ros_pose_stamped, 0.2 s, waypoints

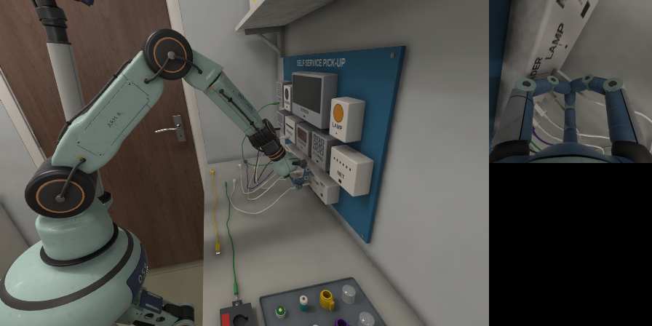R 606 155 106, 53 -2 -85, -85 1 -53, 1, tips 0 -8 130, 9 3 133, -7 3 133. Base. Camera 320 -518 539, 12 90 -42, 98 -17 -9
pose: {position: {x: 0.6063, y: 0.1554, z: 0.1061}, orientation: {x: -0.676, y: 0.684, z: -0.201, w: 0.187}}
gripper: {position: 0.0010}
thumb: {thumb_x: 0.0000, thumb_y: -0.0082, thumb_z: 0.1299}
index: {index_x: 0.0085, index_y: 0.0035, index_z: 0.1333}
middle: {middle_x: -0.0074, middle_y: 0.0034, middle_z: 0.1333}
base: {forward: 0.0000, left: 0.0000, turn_left: 0.000}

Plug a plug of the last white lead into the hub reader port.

pose: {position: {x: 0.6103, y: 0.1547, z: 0.1081}, orientation: {x: -0.670, y: 0.679, z: -0.219, w: 0.205}}
gripper: {position: 0.0000}
thumb: {thumb_x: 0.0000, thumb_y: -0.0063, thumb_z: 0.1290}
index: {index_x: -0.0034, index_y: -0.0016, index_z: 0.1253}
middle: {middle_x: 0.0045, middle_y: -0.0027, middle_z: 0.1253}
base: {forward: 0.0000, left: -0.0002, turn_left: 0.000}
